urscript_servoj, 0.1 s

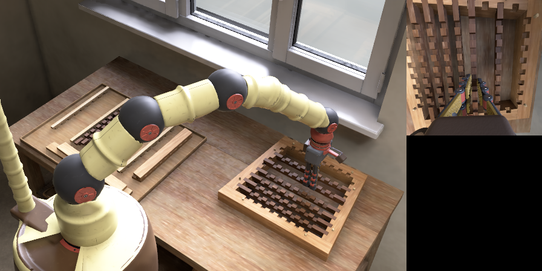R joints 30 53 22 54 0 51 -118, 689 -375 75, -1 0 -100, 100 -3 -1, 13. Torso joints 259. Base. Camera -485 -761 1388, 59 43 -68, 58 -81 0
servoj([0.5182, 0.9191, 0.3905, 0.9368, -0.0024, 0.8929, -2.0613])
rq_move(230)
set_torso([0.259])
set_base([0.000, 0.000, 0.0000])

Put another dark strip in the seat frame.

servoj([0.5184, 0.9178, 0.3922, 0.9387, -0.0014, 0.8896, -2.0622])
rq_move(238)
